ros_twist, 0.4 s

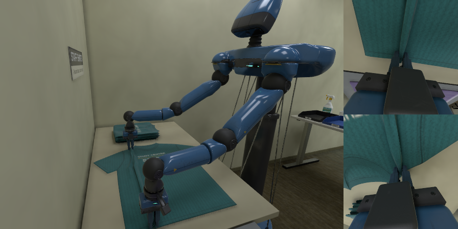R 680 -321 14, -1 0 -100, 100 0 -1, 12. L 680 318 15, 1 -1 -100, -100 1 -1, 13. Base. Camera 806 822 571, -33 -90 -27, -94 34 3

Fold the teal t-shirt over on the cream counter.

right_twist: {linear: {x: 0.000, y: 0.000, z: 0.000}, angular: {x: 0.00, y: 0.00, z: 0.00}}
right_gripper: {position: 0.009}
left_twist: {linear: {x: 0.000, y: 0.000, z: 0.000}, angular: {x: 0.00, y: 0.00, z: 0.00}}
left_gripper: {position: 0.008}
cmd_vel: {linear: {x: 0.000, y: 0.000}, angular: {z: 0.000}}
